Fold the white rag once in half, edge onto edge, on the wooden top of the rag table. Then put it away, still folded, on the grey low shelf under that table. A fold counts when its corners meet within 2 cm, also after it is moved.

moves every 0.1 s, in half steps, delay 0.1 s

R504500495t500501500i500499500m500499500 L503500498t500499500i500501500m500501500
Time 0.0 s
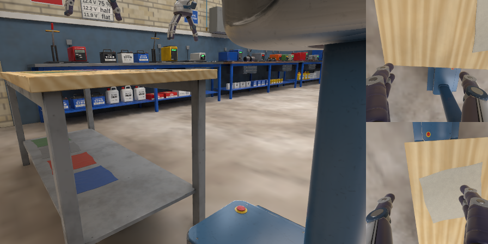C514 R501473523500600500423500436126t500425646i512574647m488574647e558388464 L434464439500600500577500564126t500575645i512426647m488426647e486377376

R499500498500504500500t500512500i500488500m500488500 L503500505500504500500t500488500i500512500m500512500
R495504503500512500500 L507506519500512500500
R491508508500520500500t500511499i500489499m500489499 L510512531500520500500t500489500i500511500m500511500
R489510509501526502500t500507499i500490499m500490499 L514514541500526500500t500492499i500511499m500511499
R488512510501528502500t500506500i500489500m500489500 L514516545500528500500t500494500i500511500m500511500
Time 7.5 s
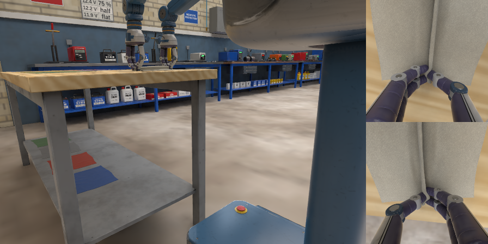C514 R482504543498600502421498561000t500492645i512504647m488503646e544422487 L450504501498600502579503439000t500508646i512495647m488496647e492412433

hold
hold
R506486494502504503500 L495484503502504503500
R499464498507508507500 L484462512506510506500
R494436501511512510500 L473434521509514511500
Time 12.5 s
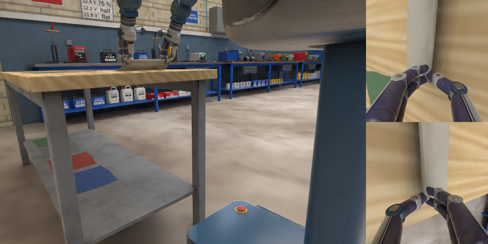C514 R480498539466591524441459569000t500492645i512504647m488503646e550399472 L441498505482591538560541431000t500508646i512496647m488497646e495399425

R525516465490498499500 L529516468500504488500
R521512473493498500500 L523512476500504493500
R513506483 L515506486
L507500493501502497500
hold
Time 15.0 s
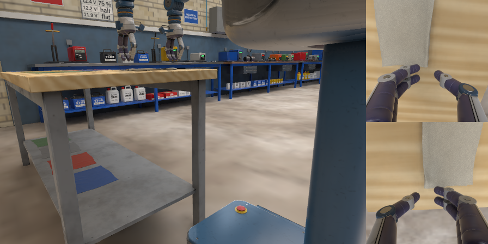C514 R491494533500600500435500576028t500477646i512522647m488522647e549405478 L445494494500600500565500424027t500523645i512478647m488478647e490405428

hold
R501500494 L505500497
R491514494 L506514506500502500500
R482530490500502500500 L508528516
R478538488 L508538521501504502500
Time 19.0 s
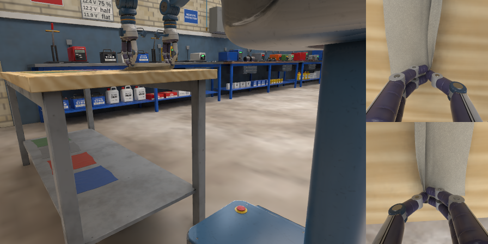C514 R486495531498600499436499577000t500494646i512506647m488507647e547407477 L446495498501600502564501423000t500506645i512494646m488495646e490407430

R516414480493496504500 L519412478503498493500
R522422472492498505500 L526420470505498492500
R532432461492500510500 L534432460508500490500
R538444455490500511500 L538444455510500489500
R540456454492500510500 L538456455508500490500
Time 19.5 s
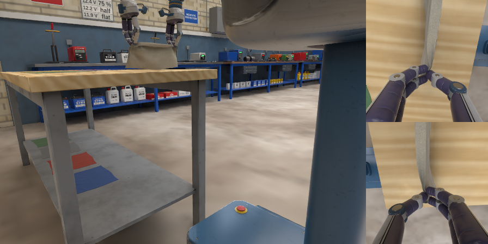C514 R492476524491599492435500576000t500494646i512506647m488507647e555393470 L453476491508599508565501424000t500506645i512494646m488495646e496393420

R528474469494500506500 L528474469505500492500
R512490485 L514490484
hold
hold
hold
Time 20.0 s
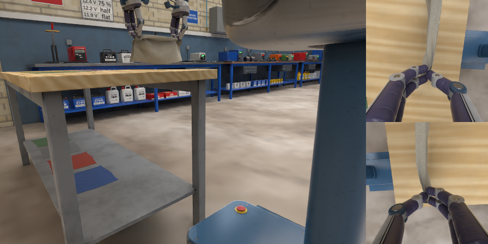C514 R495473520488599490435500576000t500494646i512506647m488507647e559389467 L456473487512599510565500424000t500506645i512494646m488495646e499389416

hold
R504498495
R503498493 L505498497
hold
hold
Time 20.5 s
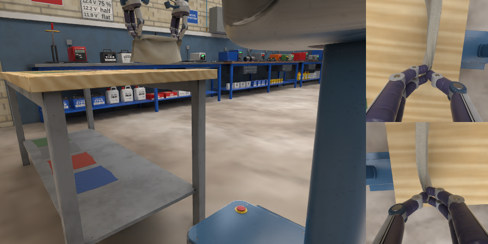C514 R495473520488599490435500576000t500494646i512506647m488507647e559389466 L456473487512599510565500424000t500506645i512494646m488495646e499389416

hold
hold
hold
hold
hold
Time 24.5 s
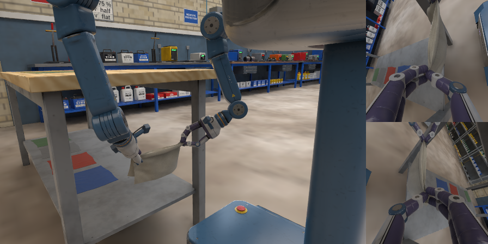C514 R497580464412548499460427554000t500494646i512506647m488507647e536473477 L456580432504562578550567445000t500506645i512494646m488495646e442463392

R437540509519500519500 L436542507523492526500
R439528515517500515500 L437530513520490525500
R445516518514502510500 L447516517518490522500
R458508517509502506500 L460508516513492518500
R478500509505500504500 L479502508506496510500
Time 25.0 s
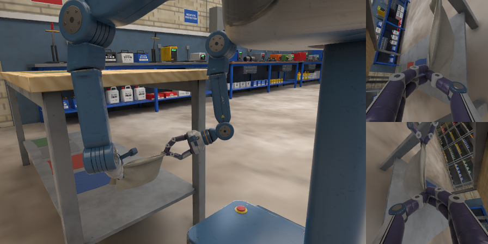C514 R482587467407536505470415544000t500494646i512505647m488507647e539485473 L441587436487546588538584461000t500506645i512494646m488495646e448479395

R493496504
R500496500
hold
hold
hold
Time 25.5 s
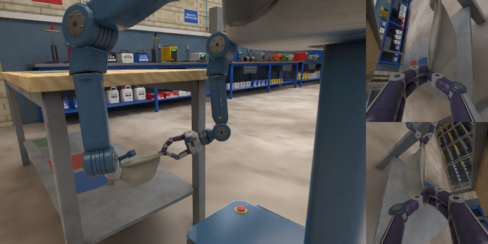C514 R481587468407535506470415543000t500494646i512505647m488507647e539486474 L440587436486546588537585462000t500506645i512494646m488495646e448480395

R500496500 L499498498
L497498499
R500498500
hold
hold
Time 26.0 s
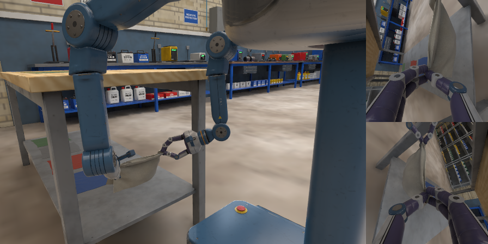C514 R481587468407535505470415543000t500494646i512505647m488507647e539486474 L439587436486546588537585462000t500506645i512494646m488495646e448480395

hold
hold
hold
hold
hold
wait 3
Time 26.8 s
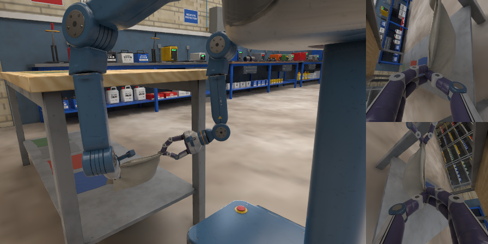C514 R481587468407535506470415543000t500494646i512505647m488507647e539486474 L439587436486546588537585462000t500506645i512494646m488495646e448480395

L502500499
R502504499e507516503 L502506499e507518507
R502516499e507528503 L501516497e507530507
R503530498e507542503 L501530497e507542507
R501542497e508554502 L502542499e510554508
R501552497e513564501 L502550499e513564509
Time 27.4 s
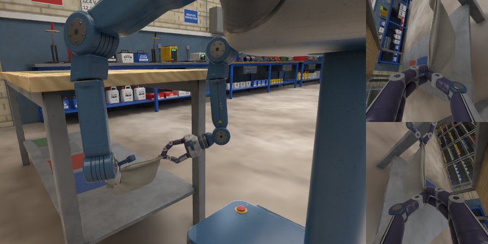C514 R481592468407535506470415543000t500494646i512505647m488507647e539490474 L439592436486546588537585462000t500506645i512494646m488495646e449484395

R502548499e511560503 L502548499e511560507
R503540498e507552503 L503540498e507554507
R502538499e507550503 L502540499e507552507
R502542496e508554502 L501542497e509556506
R502536499e506548501 L501538497e506550506
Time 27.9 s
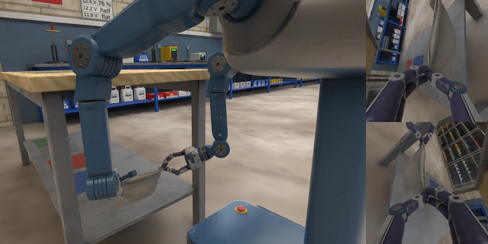C514 R481606468407535505470415543000t500494646i512505647m488507647e540505474 L439606436486546588537585462000t500506645i512494646m488495646e449499395

R502536499e504548502 L502538499e506550506
R502538499e506550501 L502538499e506552506
R501540497e506552501 L503538498e506552506
R502540499e506552501 L501540497e506552506
R502542499e506554501 L501542497e508556505
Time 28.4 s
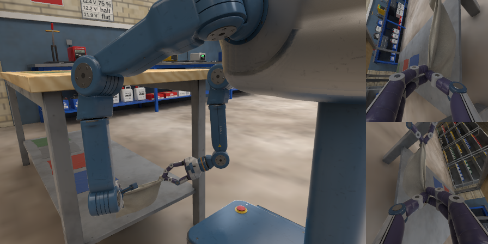C514 R481617468407535506470415543000t500494646i512505647m488507647e540516474 L439617436486546588537585462000t500506645i512494646m488495646e449510395

R502540499e506552501 L502540499e506554506
R501532497e501544502 L502534499e503546505
R501518497e499530503 L502520499e500532504
hold
R502500499
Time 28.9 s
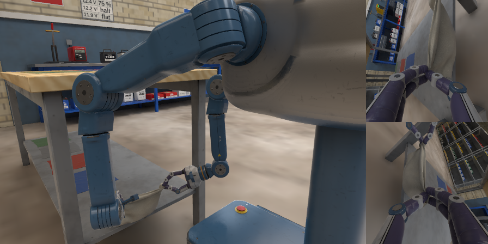C514 R481625468407535505470415543000t500494646i512505647m488507647e539523474 L439625436486546588537585462000t500506645i512494646m488495646e448518395

hold
hold
hold
hold
hold
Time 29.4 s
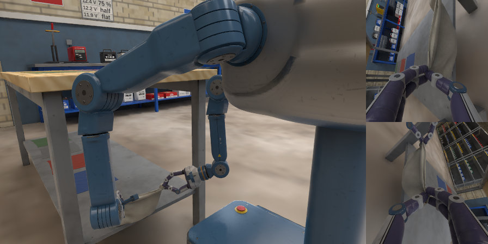C514 R481625468407535505470415543000t500494646i512505647m488507647e539524474 L439625436486546588537585462000t500506645i512494646m488495646e448518395

hold
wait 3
R483490515502502499500 L482492513503496505500
R464484532501504497500 L465484531505492511500
R444478547502506496500 L448480549505490516500
R437480554502506496500 L439482557506488517500
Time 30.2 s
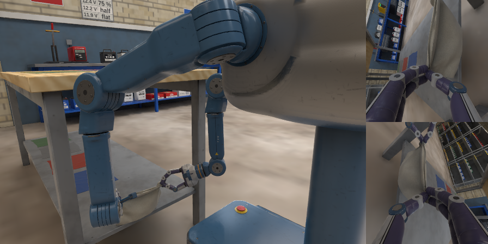C514 R475623473407537507470415544000t500494646i512505647m488507647e538520474 L434623441481543588534587465000t500506645i512494646m488495646e449517398

R433486563501508494500 L433488566504486518500
R435494566499510491500 L438496570502484515500
R439498569498510489500 L441500572499484513500
R446500565497510488500 L446504572496486509500
R455506556495512484500 L454510566492488505500
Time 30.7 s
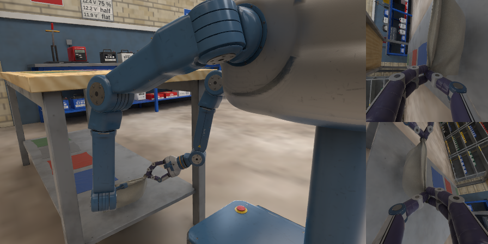C514 R458622491411543514468417546000t500494646i512505647m488507647e538520475 L416622459464538585526592470000t500506645i512494646m488495646e455521406

R467516545491514482500 L466520555489490502500
R497532514487510480500 L494536520483494496500
R523544481486506481500 L521548484480498491500
R537546461486502485500 L536550463481500488500
R541544453486500490500 L539546457482502486500
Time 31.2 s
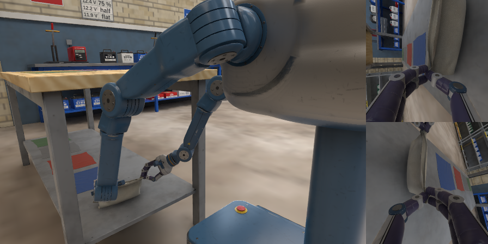C514 R455631496421558516459428557000t500494646i512505647m488507647e540526473 L413632466461549578530587460000t500506645i512494646m488495646e460525409

R543538452489498493500 L540540454482504483500
R540536451488496496500 L540536454482506483500
R538530455489496497500 L536532456484508482500
R536524459491496496500 L532528461486508481500
R530518465493496497500 L526520467488506481500
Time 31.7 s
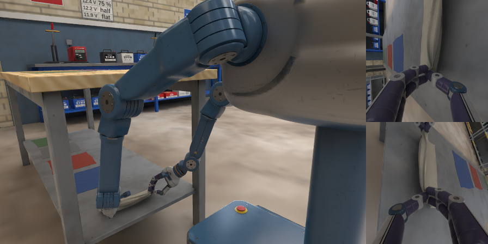C514 R464643485424564509454437563000t500494646i512505647m488507647e543531472 L423643454473565571540574446000t500505645i512494646m488495646e458525406

R523512473494498499500 L522514475491506486500
R515502483 L512504485495504492500
L506498494498502497500
L503496498
hold
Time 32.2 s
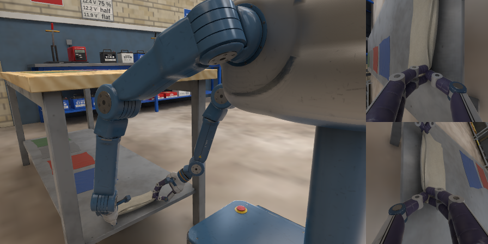C514 R468646481424565506453439564000t500494646i512505647m488507647e543532471 L426646450482571568544568441000t500505645i512494646m488495646e457525405

Ri500481490 Lt500478487i500518491m500516492
R506492494t500516490i500489494m500488494 L505494497t500487492i500511494m500509495
R506490491t500498497i500504498m500503498 L507492496t500504498i500496498m500495499
R506490491t500485499i500515500m500513500 L507490496t500516501i500485500m500485501
R506488491t500482500i500517500m500515500 L506490494t500518501i500483500m500483501
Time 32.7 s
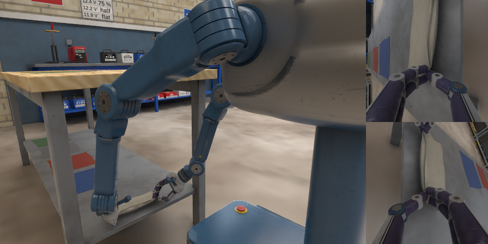C514 R468645481424565506453439564000t500493645i512507646m488508646e543531471 L427646450482571568544568441000t500507643i512493645m488493645e457524405

R508488490t500483501i500515501m500514501 L507490493t500516502i500485502
R507488489t500493500i500507500m500506500 L509492492t500507501i500494501
R509488487i500502500 L509490492t500501500m500498500
R509486487499500503500t500501500 L508488490
R508480483500496507500 L508480483506504499500
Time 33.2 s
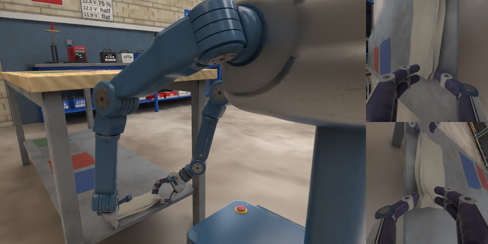C514 R470644479424565506453439564028t500477645i512522646m488522646e541528472 L428644448482571568544568441028t500523646i512478647m488478646e456522405

R508470476499490513500 L510472475511506498500
R515460467498486515500 L515460464513508499500
R524452459497486518500 L523452457513508499500
R529448456497488518500 L528448454511506498500
R533448458498488515500 L533448455508504497500
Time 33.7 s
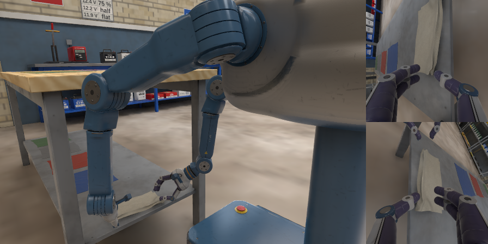C514 R474635472417555498455434560028t500477645i512522646m488522646e538522474 L432635440486565575542572445027t500523645i512478647m488478646e449515399

R532452461499488513500 L533452458506504499500
R528462469499492510500 L528462466504504500500
R516478480 L516478480
R506490491499498503500
hold
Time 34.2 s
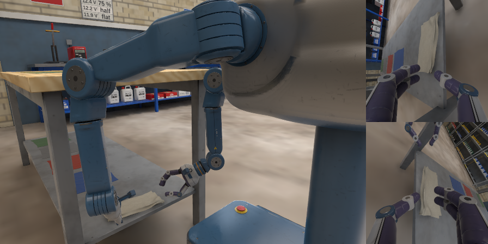C514 R480626464413548492456431558028t500477645i512522646m488522646e536517474 L438626432488562577541574447027t500523645i512478647m488478646e445509393

hold
hold
hold
hold
hold
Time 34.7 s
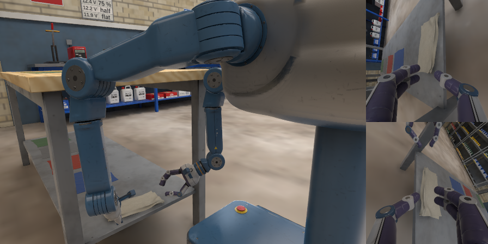C514 R480626464413548491456431558028t500477645i512522646m488522646e536517475 L438626432488562578541574447027t500523645i512478647m488478646e445509393

hold
hold
hold
hold
hold
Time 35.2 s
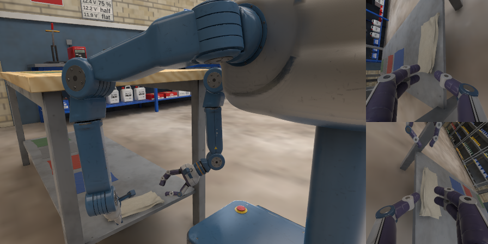C514 R480626464413548491456431558028t500477645i512522646m488522646e536517475 L438626432488562578541574447027t500523645i512478647m488478646e445509393

done
